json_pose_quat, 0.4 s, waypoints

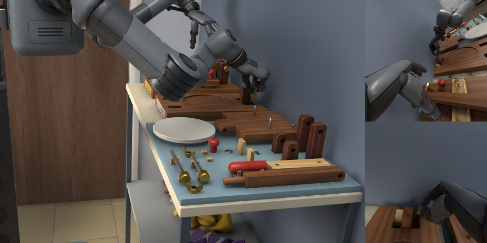R 684 -77 890, 27 31 -91, 86 -50 9, 0, tips 16 35 123, 24 55 124, 6 45 63, -14 42 57. L 652 234 980, 9 -19 -98, -39 90 -21, 96, tips 17 13 122, 29 -106 123, 6 -107 125, -18 -107 121. Base. Camera -91 -1167 1246, 41 85 -34, 91 -41 6
{"right": {"position": [0.684, -0.077, 0.890], "rotation": [0.065, -0.843, -0.496, -0.200], "gripper": 0.000, "thumb": [0.016, 0.035, 0.123], "index": [0.024, 0.055, 0.124], "middle": [0.006, 0.045, 0.063], "ring": [-0.014, 0.042, 0.057]}, "left": {"position": [0.652, 0.234, 0.980], "rotation": [0.024, -0.202, 0.974, -0.103], "gripper": 0.096, "thumb": [0.017, 0.013, 0.122], "index": [0.029, -0.106, 0.123], "middle": [0.006, -0.107, 0.125], "ring": [-0.018, -0.107, 0.121]}, "base": [0.000, 0.000, 0.000]}

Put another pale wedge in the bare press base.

{"right": {"position": [0.685, -0.074, 0.888], "rotation": [0.065, -0.843, -0.495, -0.200], "thumb": [0.018, 0.043, 0.121], "index": [0.023, 0.048, 0.122], "ring": [-0.013, 0.042, 0.056]}, "left": {"position": [0.652, 0.235, 0.980]}, "base": [0.000, 0.000, 0.001]}
